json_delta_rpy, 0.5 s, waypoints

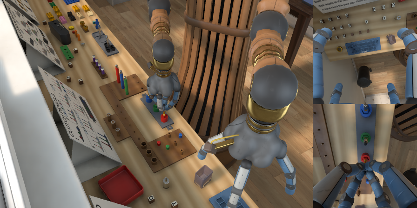R 509 -28 98, 0 0 -100, -19 98 0, 3, tips 0 -9 179, 11 0 179, 0 13 181, -11 0 179. L 849 359 360, 0 0 -100, 0 -100 0, 195, tips 0 110 179, 110 0 179, 0 -110 179, -110 0 179. Camera 1302 361 1020, -61 -33 -72, -45 89 -2

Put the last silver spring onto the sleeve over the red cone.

{"right": {"position": {"x": 0.1, "y": -0.3, "z": -1.7}, "grip": 0.03, "thumb": {"thumb_x": 0.0, "thumb_y": -1.9, "thumb_z": 0.4}, "index": {"index_x": 2.6, "index_y": -0.4, "index_z": 0.3}, "middle": {"middle_x": 0.2, "middle_y": 2.5, "middle_z": 0.2}, "ring": {"ring_x": -2.5, "ring_y": -0.3, "ring_z": 0.3}}, "left": {"position": {"x": 0.2, "y": 0.0, "z": -0.1}, "rotation": {"roll": 0.1, "pitch": -0.1, "yaw": 0.0}}}
